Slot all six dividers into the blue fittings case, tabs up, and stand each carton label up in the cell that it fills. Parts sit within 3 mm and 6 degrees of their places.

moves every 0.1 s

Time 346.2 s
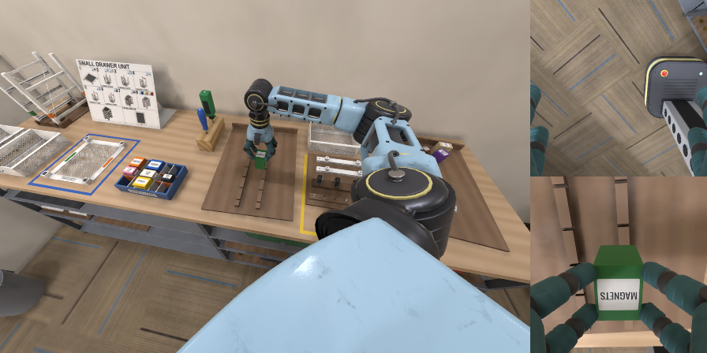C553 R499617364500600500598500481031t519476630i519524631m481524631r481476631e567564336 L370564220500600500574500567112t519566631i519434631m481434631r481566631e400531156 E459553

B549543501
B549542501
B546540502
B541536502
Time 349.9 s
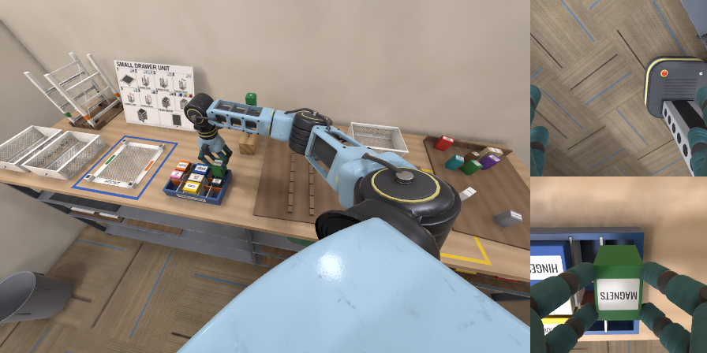C553 R458625361500600500598500480031t519476630i519524631m481523631r481476631e531572337 L370564220500600500574500567112t519566631i519434631m481434631r481566631e404532155 E459553

R503506499
R502506499
R501506499
R501506499
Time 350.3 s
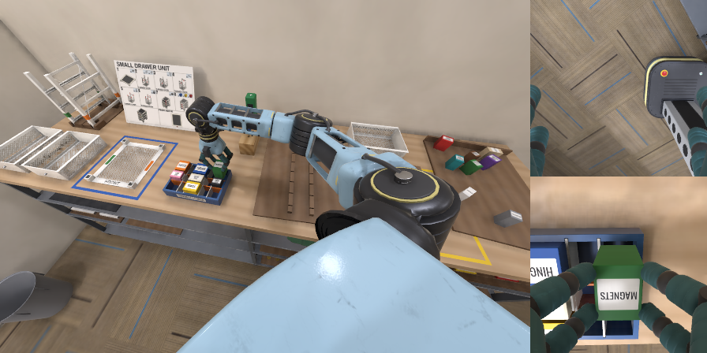C553 R459628360501600500598500480031t519476630i519524631m481523631r481476631e532573337 L370564220500600500574500567112t519566631i519434631m481434631r481566631e404532155 E459553

R501506500
R501506500
R501507500
R501507499
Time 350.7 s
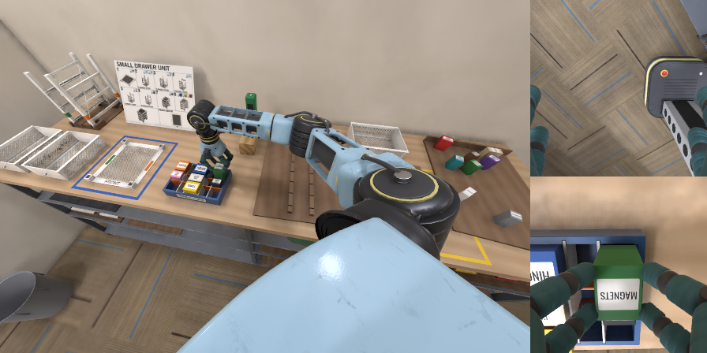C553 R459630360500600500598500480031t519476630i519524631m481523631r481476631e532574337 L370564220500600500574500567112t519566631i519434631m481434631r481566631e404532155 E459553

R501507499
R501506499
R502506500
R502506500
